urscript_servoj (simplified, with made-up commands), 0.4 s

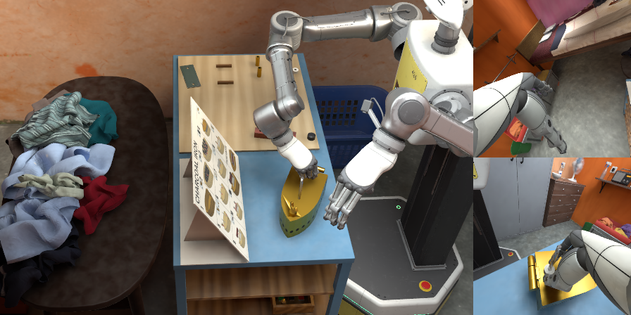R joints 90 17 -78 90 127 -66 -37, 435 166 96, -28 -20 -94, -55 84 -1, 13, tips 15 30 134, 17 68 136, 7 49 67, -11 47 60. L joints 54 117 -25 109 92 -91 57, 460 603 467, 0 0 -100, -77 -64 0, 104, tips 9 10 133, 25 -112 135, 7 -113 135, -11 -113 131. Torso joints 631. Base. Camera 797 1433 1446, -8 -70 -71, -100 8 3
right: servoj([1.5630, 0.3043, -1.3595, 1.5732, 2.2100, -1.1458, -0.6383])
right: rq_move(224)
right: set_thumb([0.015, 0.030, 0.134])
right: set_index([0.017, 0.068, 0.136])
right: set_middle([0.007, 0.049, 0.067])
right: set_ring([-0.011, 0.047, 0.060])
left: servoj([0.9411, 2.0439, -0.4280, 1.9022, 1.5984, -1.5857, 0.9906])
left: rq_move(0)
left: set_thumb([0.009, 0.010, 0.133])
left: set_index([0.025, -0.112, 0.135])
left: set_middle([0.007, -0.113, 0.135])
left: set_ring([-0.011, -0.113, 0.131])
set_torso([0.631])
set_base([0.000, 0.000, 0.0000])

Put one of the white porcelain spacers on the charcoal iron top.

right: servoj([1.5647, 0.3053, -1.3577, 1.5739, 2.2113, -1.1473, -0.6371])
right: rq_move(206)
right: set_thumb([0.014, 0.025, 0.134])
right: set_index([0.016, 0.076, 0.135])
right: set_middle([0.007, 0.046, 0.078])
right: set_ring([-0.011, 0.045, 0.068])
set_base([0.000, 0.000, 0.0004])
